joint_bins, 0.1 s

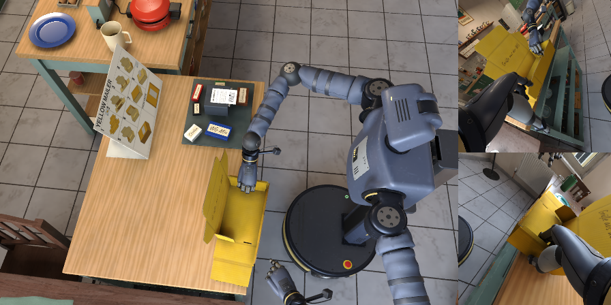R joints 77 25 -99 91 97 -43 -32, 481 28 887, 0 0 -100, -1 100 0, 11, tips 16 36 122, 20 62 125, 4 61 125, -13 59 121, -27 61 109. L joints 81 107 -104 117 137 -43 -78, 350 382 962, 14 -20 -97, -55 80 -24, 70, tips 15 12 123, 15 -102 125, 7 -44 74, -10 -40 66, -21 -39 60. Torso joints 731. Base. Camera 472 551 2304, 8 -42 -90, -99 -13 -3

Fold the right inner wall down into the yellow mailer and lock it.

126 129 130 128 130 130 124 0 128 122 131 128 133 130 128 130 129 128 129 128 128 128 128 128 128 128 128 128 128 128 187 128 128 128 128 128 128 128 128 128 128 128 128 128 128 128 128 128 128 128
